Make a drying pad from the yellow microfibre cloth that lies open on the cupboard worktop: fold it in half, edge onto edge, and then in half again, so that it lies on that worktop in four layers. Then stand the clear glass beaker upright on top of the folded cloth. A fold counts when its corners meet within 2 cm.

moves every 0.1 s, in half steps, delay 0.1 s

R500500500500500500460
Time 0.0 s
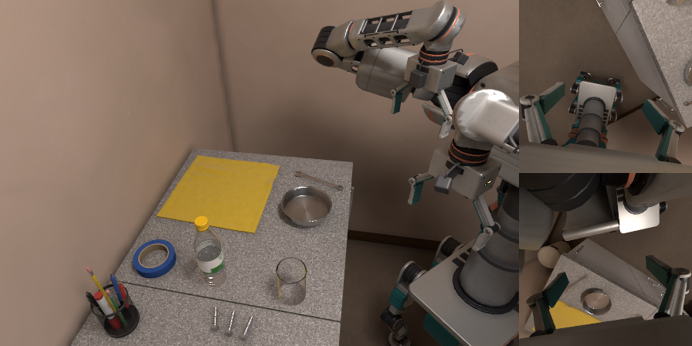C539 R595642465500600500553500415144e543609524 L586654387500600500447500585144e637594320

R492502498500508500460
R478504495499522498460
R459508488498540497460
R443510484498556497460
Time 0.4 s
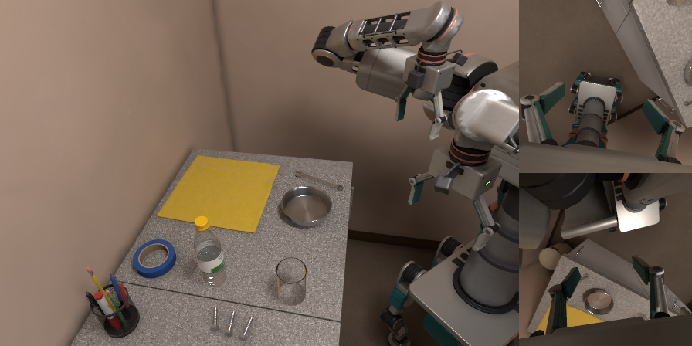C539 R592643465501600500545499411099e544610527 L586654387500600500447500585144e637594320

R430512480498570497460
R422514479497578495460
R418514476497584495476
R414514477497586495500
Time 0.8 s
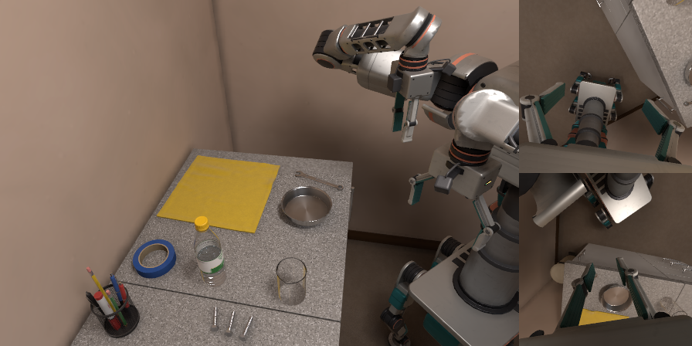C539 R581645461504600498507497400035e545615532 L586654387500600500447500585144e637594320

R413516475498586497500
R413516475498586497500
R413516475498586497500
R413516475497588495500
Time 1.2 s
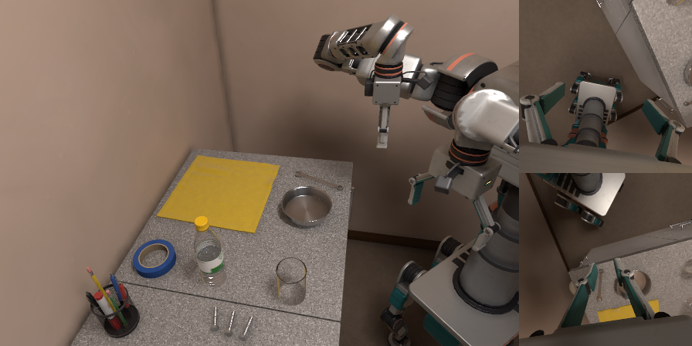C539 R567647457505600495461497408035e546619535 L585654387500600500447500585144e637594320

R413516475496588498500
R413518475496588498500
R413518475496586498500
R413518475494586499500
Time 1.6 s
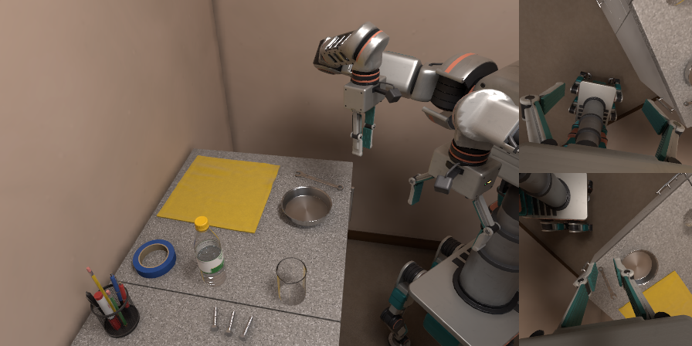C539 R553650454504599491423497437035e546622535 L586654387500600500447500585144e637594320

R413518475494586499500
R413520475496586500500
R413522475496586500500
R413522475494586502500
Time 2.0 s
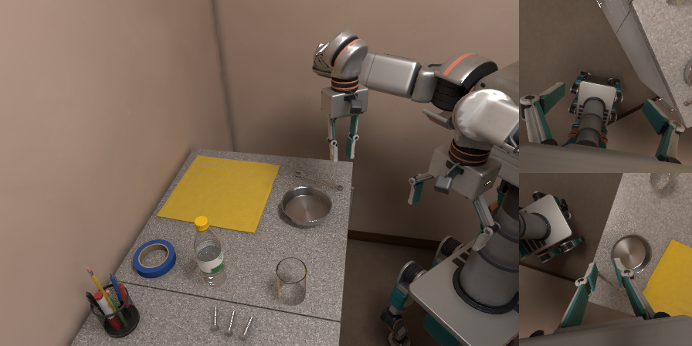C539 R539653450500599487402498479035e544625534 L586654387500600500447500585144e637594320

R413522475494586502500
R411522476495586503500
R411524476495586503500e484528468
R411524476495586503500e485524469
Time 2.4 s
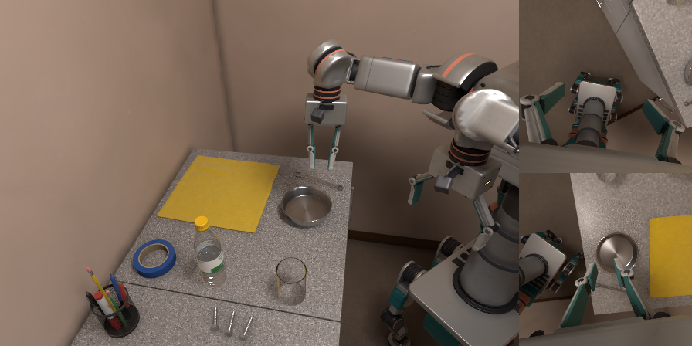C539 R525657446493599486403497526035e542628530 L586654387500600500447500585144e637594320

R414526477495586503500
R414526477494588506500e487510468
R414528477494588506500e486504464
R414528477495586508500e486494459
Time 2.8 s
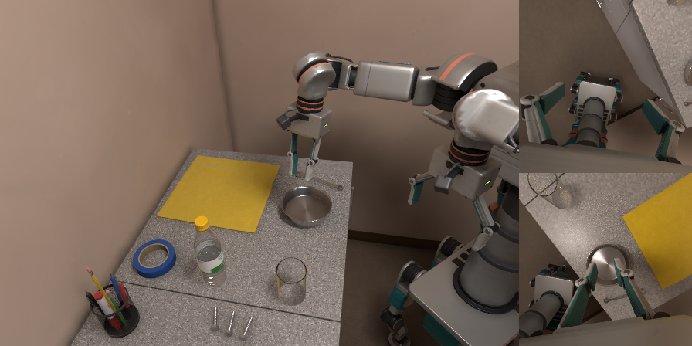C539 R512661442486598489426497568035e540631524 L586654387500600500447500585144e637594320

R411528476495586508500e487488461
R412528478495586508500e486482452
R412528478495586508500e485482448
R414526477495586508500e486476440
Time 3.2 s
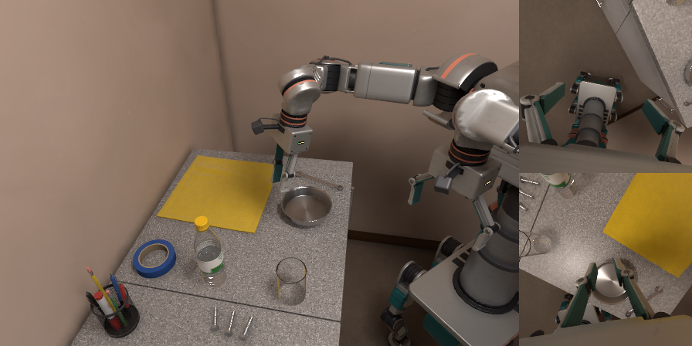C539 R498665439479598495465497594035e538629517 L585653387500600500447500585144e637594320

R417526477495584508500e486482438
R421524480497580507500e489482438
R429522481497570507500e491486442
R443518484496558505500e494486449
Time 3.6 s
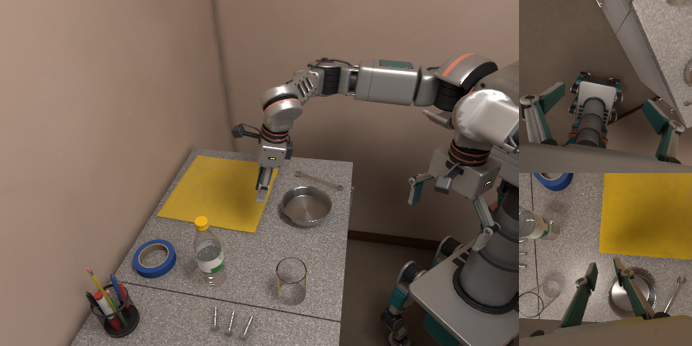C539 R485670435476597504509498600035e536626507 L585654387500600500447500585144e637594320

R459512488496540505500e496488464
R477506493498524504500
R489502498499510503500
hold
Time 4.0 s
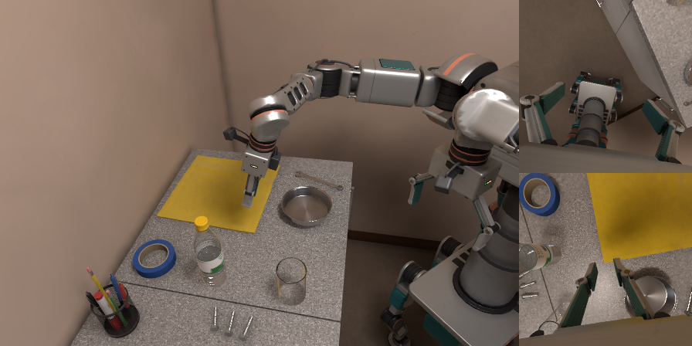C539 R480671434475597507527500596035e535624502 L586654387500600500447500585144e637594320

hold
hold
R502522499
R501546497500498500500
R502578496
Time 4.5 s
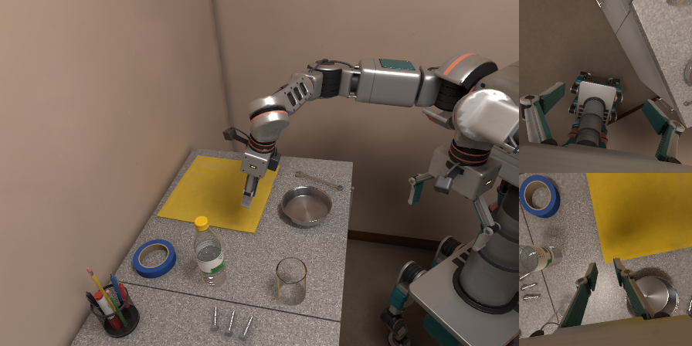C539 R480672434475597507527500596035e535625502 L586654387500600500447500585144e637594320

R500598496500496500500
R500608496
R498606497
R496590498500498500500
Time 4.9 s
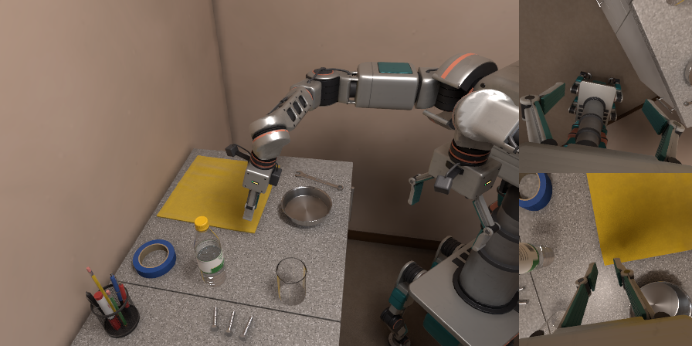C539 R480687433475597507525500597035e535634503 L585654387500600500447500585144e637594320

R496570500
R497544499
hold
R500510500
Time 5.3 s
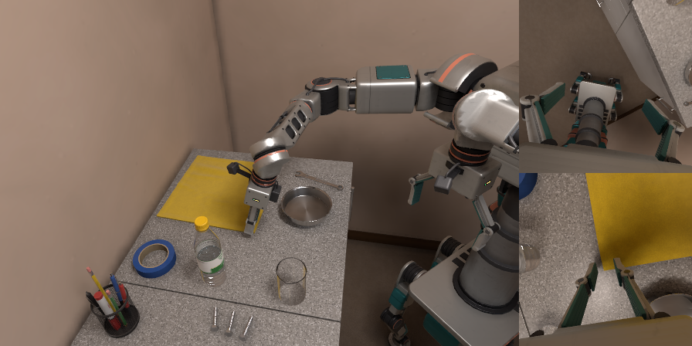C539 R479698433475597507525500597035e535639503 L585654387500600500447500585144e637594320

hold
hold
hold
hold
R500504500
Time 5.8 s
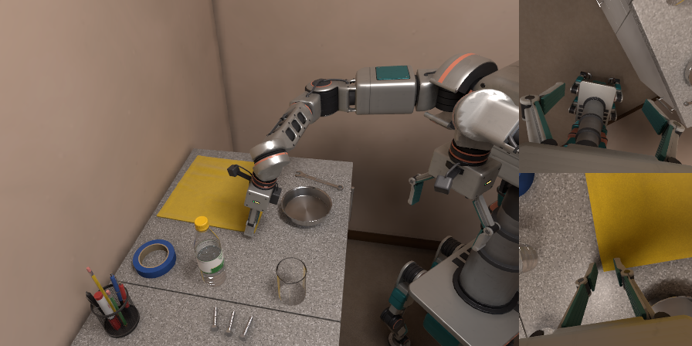C539 R479699433475597507525500597035e535639503 L585654387500600500447500585144e637594320

R500508500
R500514500
R500514500
R500516500
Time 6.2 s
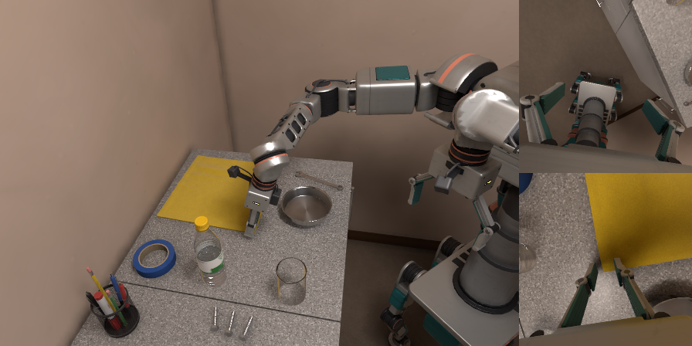C539 R479700433475597507525500597035e535640503 L585654387500600500447500585144e637594320

R500516500
R500520500
R500500500
hold
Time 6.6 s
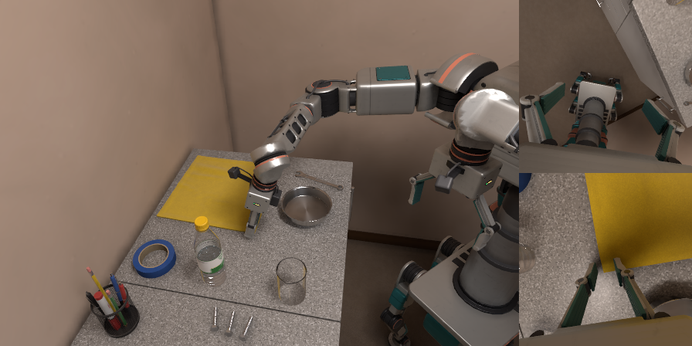C539 R479701433475596507525499597035e535640503 L586653387500600500447500585144e637594320

hold
hold
hold
hold
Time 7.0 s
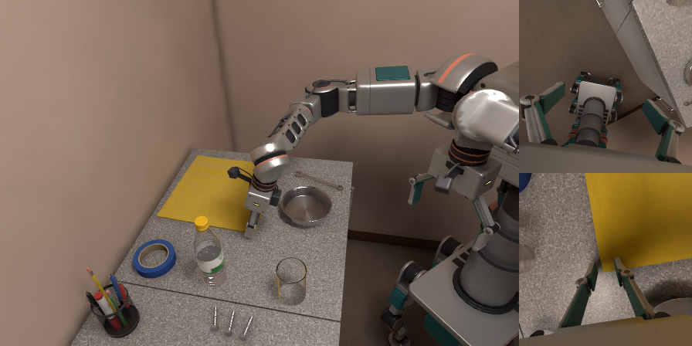C539 R479700433475597507525500597035e535640503 L586654387500600500447500585144e637594320

R500504500498500501500
R500506500
hold
hold
hold
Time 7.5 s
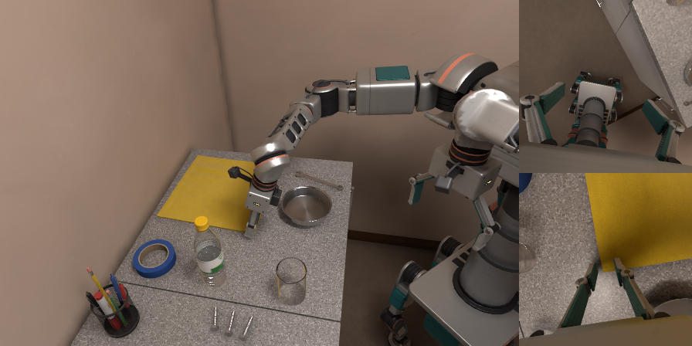C539 R479701433474596506525500597035e535640503 L586654387500600500447500585144e637594320

R498506501499500498465
hold
hold
R499504498498500501500
hold
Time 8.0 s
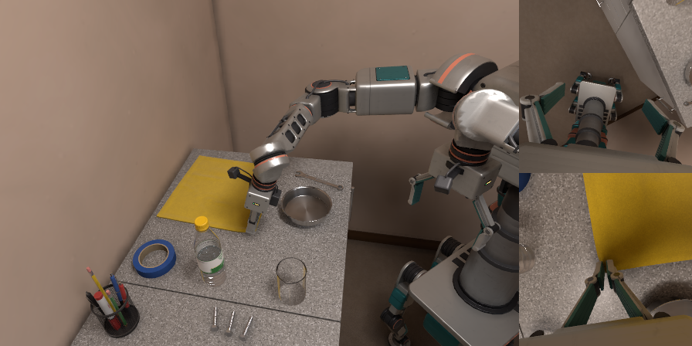C539 R479701433475597506525500597003e535640503 L585654387500600500447500585144e637594320

hold
R500502500
hold
hold
R503482508
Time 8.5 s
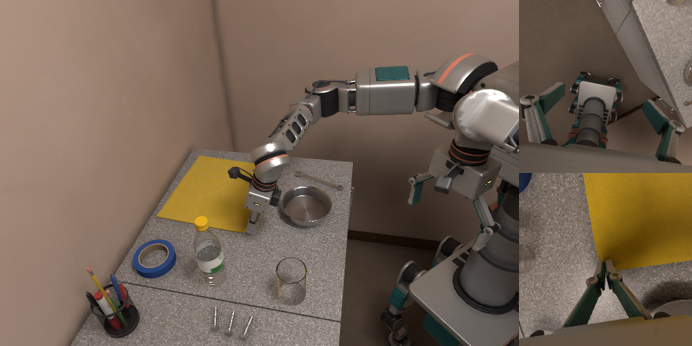C539 R479701433474597506525501597003e535641504 L586654387500600500447500585144e637594320

R505460516502500499500
R507430529
R511412543
R518404562
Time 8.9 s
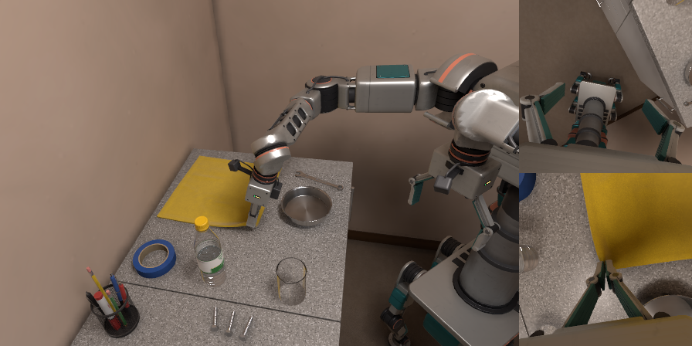C539 R480693437474597506524500597003e536636507 L585654387500600500447500585144e637594320

R523406580
R527416599
R531428611
R533446614
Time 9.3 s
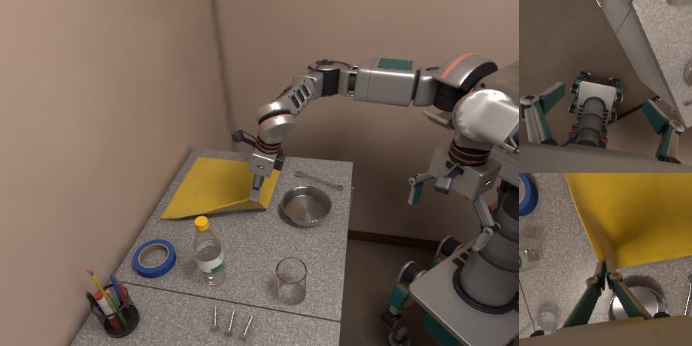C539 R484679450474596506524501597003e539629521 L585654387500600500447500585144e637594320

R532460613
R527472599
R524480582
R516488554
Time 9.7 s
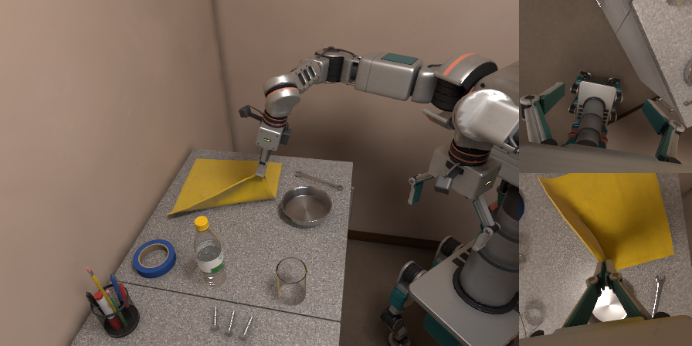C539 R488673467474597506524501597003e545627535 L586654387500600500447500585144e637594320

hold
hold
hold
hold
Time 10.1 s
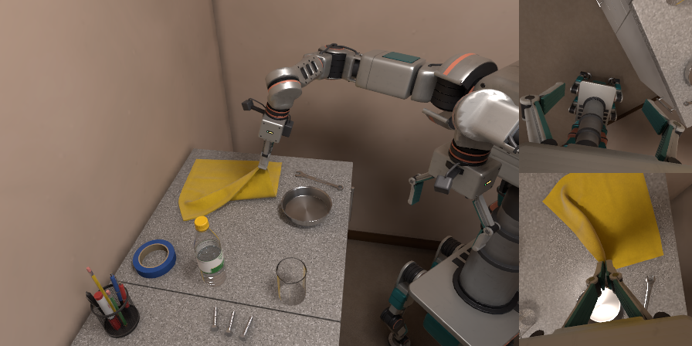C539 R489672470475597506525500597003e547627538 L585654387500600500447500585144e637594320

hold
hold
R505502518498500501500
R511504540494498502500
R521508570489496502500
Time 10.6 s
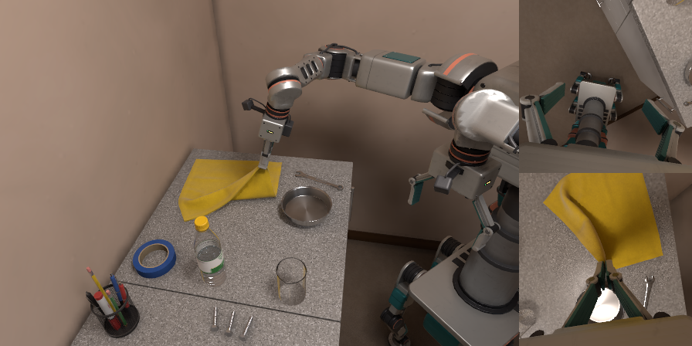C539 R490673472474597506524501597003e548627540 L585654386500600500447500585144e637594320

R529512590487496501500
R532520605483494504500
R534530613481494503500
R535542615474492504500
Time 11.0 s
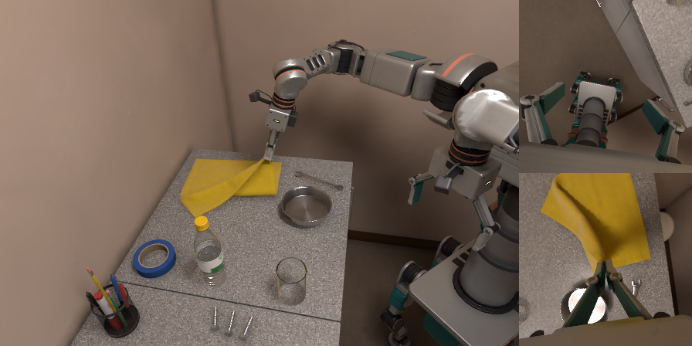C539 R494675487473596497521509597003e560631556 L585654387500600500447500585144e637594320

R533554612473490506500
R528564596473490506500
R525572579474492504500
R519574559477492505500
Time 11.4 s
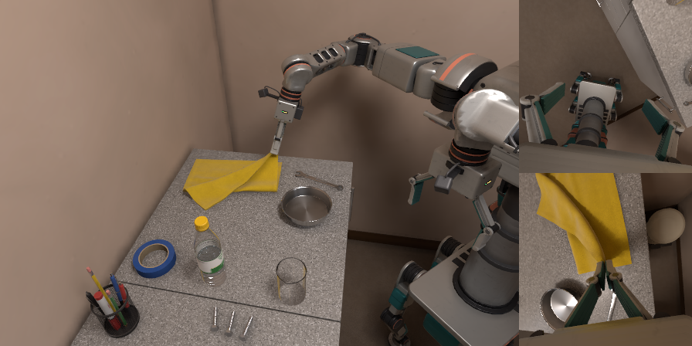C539 R499685503471594482516523596003e580631572 L586654387500600500447500585144e637594320

R513572546482494505500
R510564534486496504500e552510526
R507554526488496503500e537512517
R505536516e523508509
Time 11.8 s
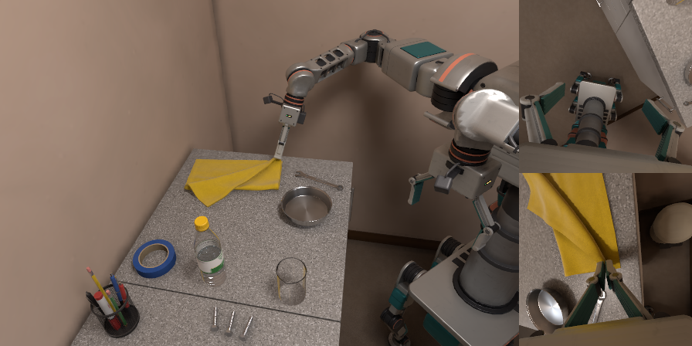C539 R501696510470591473512532594003e590632577 L585654387500600500447500585144e637594320

hold
hold
hold
hold
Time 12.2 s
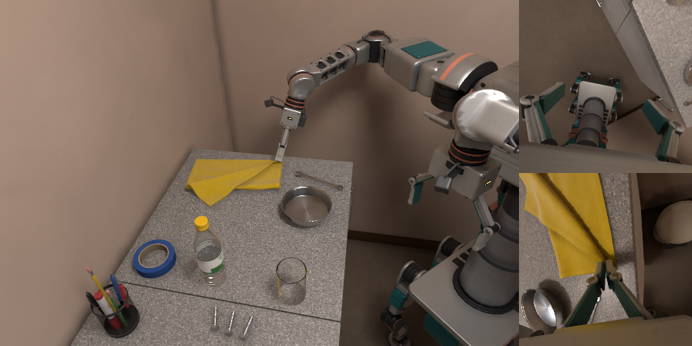C539 R502698511469591471512534593003e591632577 L585654387500600500447500585144e637594320

hold
R500500500500500500531
hold
hold
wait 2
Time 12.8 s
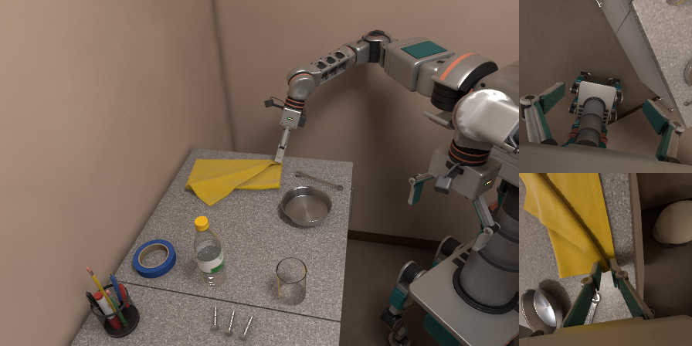C539 R502698511469591471512534593034e591632577 L585654387500600500447500585144e637594320

hold
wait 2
R500478500
R499454498
R495422496501498502500
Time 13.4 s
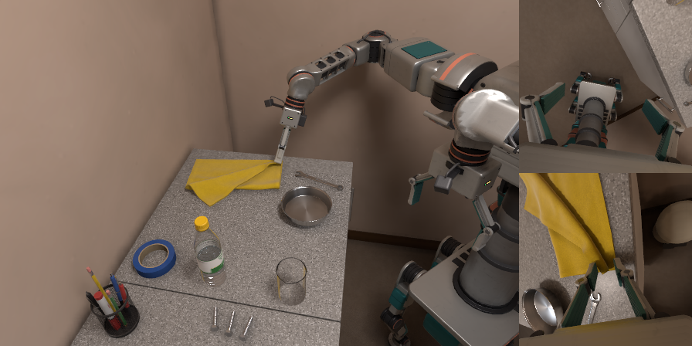C539 R501696511469591471512534593034e591632577 L585654387500600500447500585144e637594320

R486404490504494502500
R465406470508482505500
R441420452512472507500
R424440437515464509500
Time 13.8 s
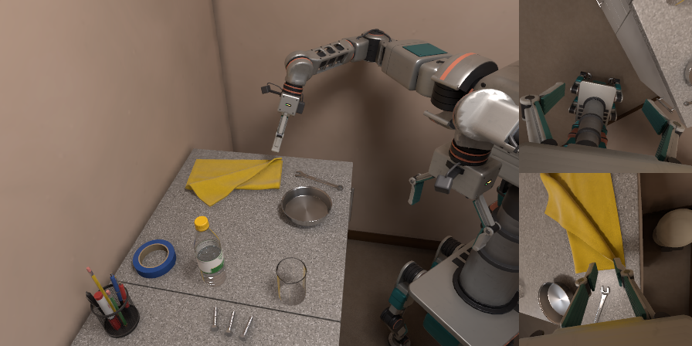C539 R497681507469591472504531595034e585631575 L586654387500600500447500585144e637594320

R415456431516460511500
R413466427518458513500
R409474425518456513500
R406482423518456513500
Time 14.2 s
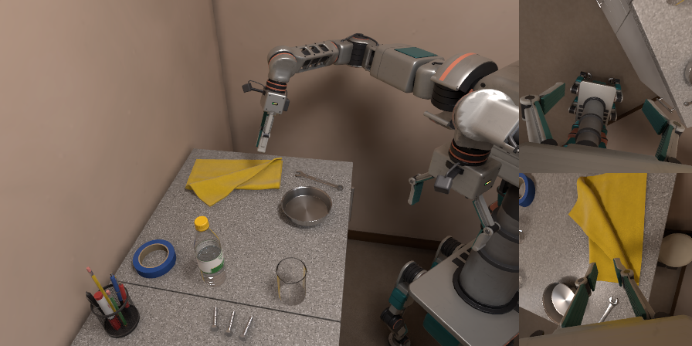C539 R484675497471592473481522596034e569631564 L586654387500600500447500585144e637594320

R403490419518458513500
R400498417518458513500e409494402
R400504417516458514500e415492397
R401508419516460514500e423488395
